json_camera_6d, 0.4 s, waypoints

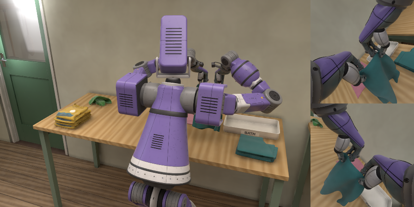R 363 -94 1548, -4 92 39, 0 -39 92, 2, tips 16 42 122, 22 59 125, 4 59 125, -13 56 122. L 279 -104 1581, 5 93 36, -70 29 -65, 5, tips 16 -42 122, 22 -62 125, 4 -62 125, -13 -58 122. Base. Camera 879, -1 -92 -39
{"right": {"position": [0.363, -0.094, 1.548], "rotation": [-0.999, -0.036, -0.012, 0.003, -0.391, 0.920], "gripper": 0.002, "thumb": [0.016, 0.042, 0.122], "index": [0.022, 0.059, 0.125], "middle": [0.004, 0.059, 0.125], "ring": [-0.013, 0.056, 0.122]}, "left": {"position": [0.279, -0.104, 1.581], "rotation": [0.711, 0.219, -0.668, -0.701, 0.291, -0.651], "gripper": 0.005, "thumb": [0.016, -0.042, 0.122], "index": [0.022, -0.062, 0.125], "middle": [0.004, -0.062, 0.125], "ring": [-0.013, -0.058, 0.122]}, "base": [0.000, 0.000, 0.000]}

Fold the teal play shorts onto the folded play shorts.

{"right": {"position": [0.365, -0.094, 1.547], "rotation": [-0.999, -0.037, -0.012, 0.003, -0.392, 0.920], "gripper": 0.000, "thumb": [0.017, 0.054, 0.117], "index": [0.021, 0.049, 0.121], "middle": [0.005, 0.055, 0.123], "ring": [-0.013, 0.056, 0.122]}, "left": {"position": [0.281, -0.104, 1.581], "rotation": [0.712, 0.220, -0.666, -0.700, 0.291, -0.652], "gripper": 0.000, "thumb": [0.017, -0.054, 0.117], "index": [0.021, -0.052, 0.122], "middle": [0.004, -0.058, 0.123], "ring": [-0.013, -0.058, 0.121]}, "base": [-0.002, -0.037, -0.004]}
